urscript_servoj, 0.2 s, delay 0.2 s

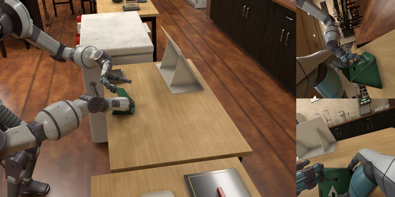R joints 76 45 -66 108 49 -33 73, 713 20 804, -8 74 -67, 99 11 0, 47, tips 22 12 153, 22 103 154, 9 56 79. L joints 41 45 -23 118 98 -31 -125, 690 114 875, 89 -38 -26, 36 92 -14, 119, tips 21 14 152, 30 -130 153, 6 -130 154. Torso joints 396. Base. Camera 1062 -1297 1674, -14 84 -52, 99 15 -3
servoj([1.3281, 0.7782, -1.1564, 1.8908, 0.8486, -0.5759, 1.2781]) # right
rq_move(154) # right
set_thumb([0.022, 0.012, 0.153]) # right
set_index([0.022, 0.103, 0.154]) # right
set_middle([0.009, 0.056, 0.079]) # right
servoj([0.7085, 0.7913, -0.4016, 2.0555, 1.7167, -0.5470, -2.1735]) # left
rq_move(0) # left
set_thumb([0.021, 0.014, 0.152]) # left
set_index([0.030, -0.130, 0.153]) # left
set_middle([0.006, -0.130, 0.154]) # left
set_torso([0.396])
set_base([0.000, 0.000, 0.0000])

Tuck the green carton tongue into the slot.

servoj([1.3285, 0.7774, -1.1579, 1.8884, 0.8508, -0.5746, 1.2759]) # right
rq_move(185) # right
set_thumb([0.021, 0.023, 0.152]) # right
set_index([0.023, 0.092, 0.153]) # right
servoj([0.6364, 0.6872, -0.3108, 2.0221, 1.8136, -0.5774, -2.5589]) # left
set_thumb([0.022, 0.014, 0.152]) # left
set_base([0.000, 0.000, 0.0002])
